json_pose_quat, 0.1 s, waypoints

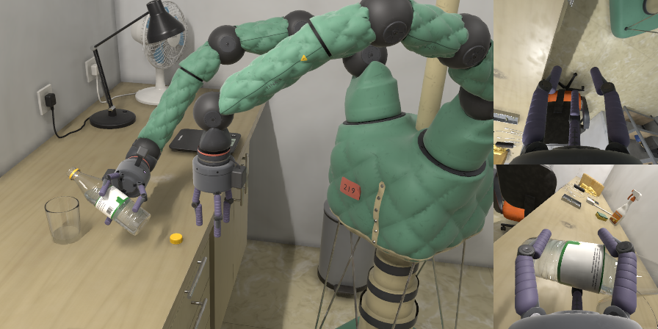R 734 -235 132, 67 73 -12, 46 -29 84, 81. L 605 -19 163, 0 0 -100, -99 -15 0, 52. Camera 1110 799 773, -52 -73 -44, -82 57 2
{"right": {"position": [0.734, -0.235, 0.132], "rotation": [0.058, 0.453, 0.595, 0.661], "gripper": 0.081}, "left": {"position": [0.605, -0.019, 0.163], "rotation": [0.000, 0.760, -0.650, 0.000], "gripper": 0.052}}

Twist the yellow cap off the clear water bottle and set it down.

{"right": {"position": [0.735, -0.235, 0.133], "rotation": [0.058, 0.454, 0.594, 0.661], "gripper": 0.069}, "left": {"rotation": [0.002, 0.759, -0.651, 0.000]}}
